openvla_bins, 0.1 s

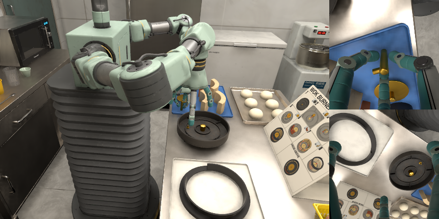R 90 -4 783, -4 85 53, 8 -53 85, 142, tips 0 -82 147, 71 41 147, -71 41 147. L 97 -28 1273, -4 84 54, -99 5 -14, 20, tips 0 18 147, 15 -9 147, -16 -9 146. Base. Camera 688, 3 -85 -53

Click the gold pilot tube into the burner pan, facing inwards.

128 128 128 128 128 128 255 128 128 128 128 128 128 128 128 128 128 128 128 128 128 128 19 128 127 128 127 129 128 129 129 128 128 128 128
